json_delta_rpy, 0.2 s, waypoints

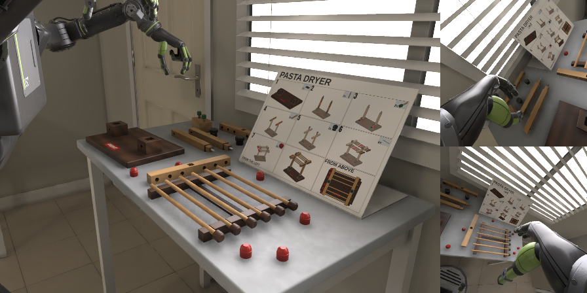R 286 -73 415, 0 0 -100, 100 0 0, 96, tips 15 -12 123, 21 106 124, 4 106 125, -13 107 122, -28 104 102. L 453 361 250, 5 -6 -100, -97 22 -6, 36, tips 15 -21 124, 24 -72 125, 6 -73 125, -10 -40 66, -21 -39 60. Base. Camera 274 -829 401, 25 91 -33, 96 -27 0

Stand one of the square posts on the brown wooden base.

{"right": {"position": {"x": -0.1, "y": 0.6, "z": 0.2}, "rotation": {"roll": 0.0, "pitch": -0.1, "yaw": 0.0}}, "left": {"position": {"x": 6.0, "y": 8.3, "z": -54.4}, "rotation": {"roll": 0.6, "pitch": 0.4, "yaw": 6.5}, "thumb": {"thumb_x": 0.0, "thumb_y": -1.0, "thumb_z": 0.0}, "index": {"index_x": 0.0, "index_y": 0.0, "index_z": 0.3}, "middle": {"middle_x": 0.0, "middle_y": 0.2, "middle_z": 0.3}, "ring": {"ring_x": 0.0, "ring_y": -0.7, "ring_z": 0.3}, "little": {"little_x": 0.7, "little_y": 0.3, "little_z": 0.2}}}
